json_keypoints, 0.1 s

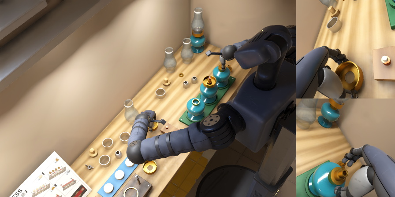R 440 -309 178, 0 0 -100, 65 -76 0, 56, tips 14 10 124, 24 81 125, 6 81 125, -10 41 59, -21 40 54. L 526 185 19, 0 0 -100, -62 79 0, 65, tips 15 -6 124, 24 -85 125, 7 -87 125, -10 -40 63, -21 -39 57. Base. Camera -246 708 1479, 50 -34 -79, -68 -73 -11
{"right": {"points": [440.5, -309.3, 297.8, 415.8, -280.3, 177.8, 465.1, -338.3, 177.8], "thumb": [14.1, 10.3, 124.3], "index": [24.3, 81.4, 125.4], "middle": [6.2, 81.4, 125.0], "ring": [-9.9, 41.2, 59.4], "little": [-21.3, 39.8, 54.1]}, "left": {"points": [526.1, 184.0, 139.2, 499.6, 218.2, 19.4, 552.5, 151.1, 19.0], "thumb": [15.2, -5.5, 124.4], "index": [23.6, -85.4, 125.3], "middle": [6.5, -86.5, 125.0], "ring": [-9.9, -40.2, 63.4], "little": [-21.0, -39.4, 57.4]}, "base": [0.0, 0.0, 0.000]}

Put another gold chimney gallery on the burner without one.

{"right": {"points": [435.2, -315.4, 321.6, 407.7, -289.2, 201.6, 462.5, -341.6, 201.6], "thumb": [14.4, 11.1, 124.3], "index": [24.2, 82.0, 125.3], "middle": [6.2, 81.7, 124.8], "ring": [-9.9, 40.2, 62.4], "little": [-21.8, 39.7, 55.6]}, "left": {"points": [526.3, 184.1, 151.0, 504.3, 212.0, 31.2, 548.2, 157.3, 30.9], "thumb": [16.0, -18.3, 124.4], "index": [23.5, -78.5, 125.2], "middle": [6.5, -79.6, 124.3], "ring": [-9.9, -40.2, 61.2], "little": [-20.0, -39.3, 56.2]}}
